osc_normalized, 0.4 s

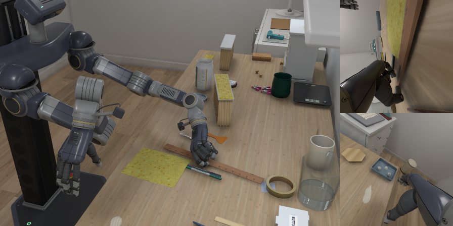R 476 -472 902, 8 6 -99, -11 -99 -7, 96, tips 15 -12 123, 21 106 124, 4 106 125, -13 107 122, -28 104 102. L 755 -107 746, 73 -20 -66, 26 96 0, 16, tips 17 -25 107, 17 -67 108, 6 -44 66, -10 -40 59, -21 -40 54. Camera 919 -1121 1531, -26 83 -50, 95 30 0

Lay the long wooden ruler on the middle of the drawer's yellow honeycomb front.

[0.000, 0.000, 0.000, 0.000, 0.000, 0.000, -1.00, 0.000, 0.000, 0.000, 0.000, 0.000, 0.000, 0.000, 0.000, 0.000, 0.000, 0.000, 0.000, 0.000, 0.000, 0.000, -0.001, 0.025, 0.209, 0.000, 0.000, 0.000, 0.98, -0.003, 0.037, 0.010, -0.006, -0.029, 0.010, 0.000, -0.007, -0.014, 0.001, -0.016, -0.015, -0.003, -0.008, -0.007]
